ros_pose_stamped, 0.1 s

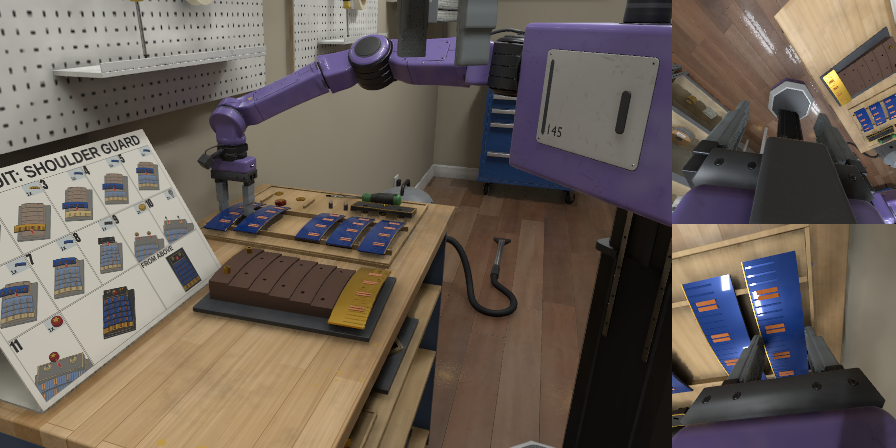R 545 -596 36, 0 0 -100, 75 -66 0, 56. L 485 157 434, 0 0 -100, 0 -100 0, 94. Base. Camera 762 610 462, -34 -87 -36, -93 36 1
right_pose: {position: {x: 0.5453, y: -0.5955, z: 0.0356}, orientation: {x: 0.912, y: 0.411, z: 0.001, w: 0.001}}
right_gripper: {position: 0.0558}
left_pose: {position: {x: 0.4846, y: 0.1571, z: 0.4343}, orientation: {x: -1.000, y: 0.000, z: 0.000, w: 0.000}}
left_gripper: {position: 0.0940}
base: {forward: 0.0000, left: 0.0000, turn_left: 0.000}

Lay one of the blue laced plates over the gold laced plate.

right_pose: {position: {x: 0.5439, y: -0.5940, z: 0.0454}, orientation: {x: 0.912, y: 0.411, z: 0.001, w: 0.001}}
right_gripper: {position: 0.0440}
left_pose: {position: {x: 0.4845, y: 0.1571, z: 0.4343}, orientation: {x: -1.000, y: 0.000, z: 0.000, w: 0.000}}
